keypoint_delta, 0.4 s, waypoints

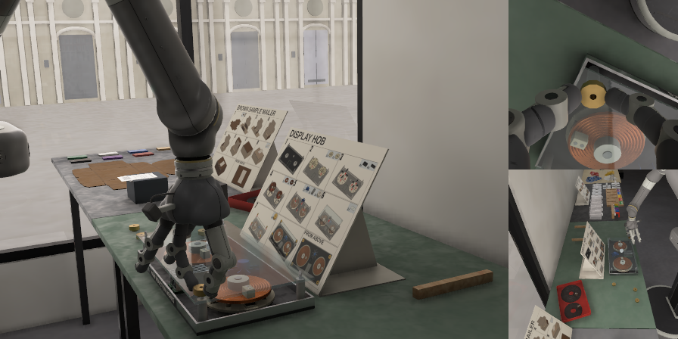R -101 356 899, 0 100 0, -73 0 68, 22, tips 0 -24 175, 30 120 161, 0 21 177, -30 118 163. Base. Camera 1292, -1 19 98, 100 4 0

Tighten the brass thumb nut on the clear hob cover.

R500499501468500501530500497t500511497i500487509m500485495r500487509 B500500500
